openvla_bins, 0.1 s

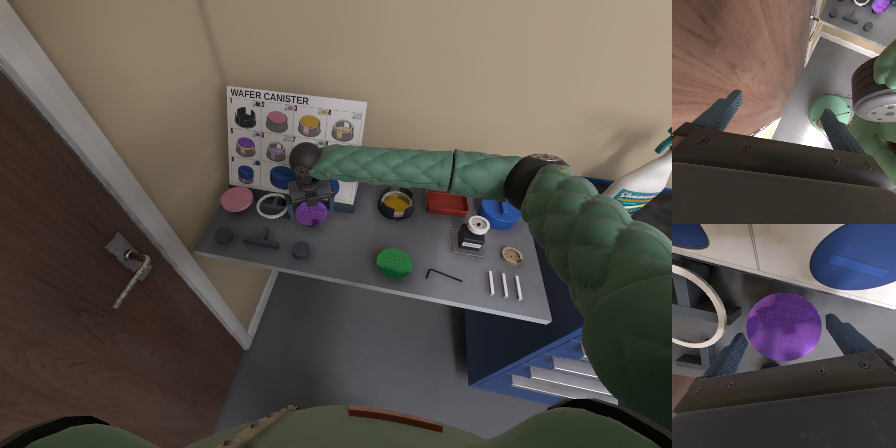R -76 -42 908, -1 56 83, 97 -19 14, 110. L -452 156 -58, -20 17 96, 98 11 19, 110. Base. Head -2 52. Camera 1593, 0 -62 -79

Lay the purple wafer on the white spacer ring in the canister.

128 128 128 128 128 128 222 128 128 128 128 128 128 255 128 128 128 128 128
